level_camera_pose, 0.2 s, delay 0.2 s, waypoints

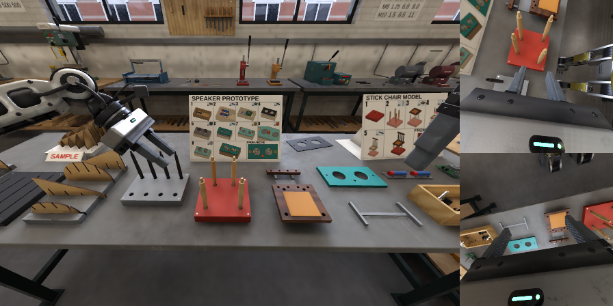R 313 125 163, 0 100 0, -100 0 0, 110. L -162 231 314, 63 78 1, 0 1 -100, 40. Base. Head 0 35. Camera 1285, 0 57 82, 100 0 0
R578531291500600500400500500110 L459558328563578501500501400040 B500500500 E500500

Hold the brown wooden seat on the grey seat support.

L454554330575567501501501400040
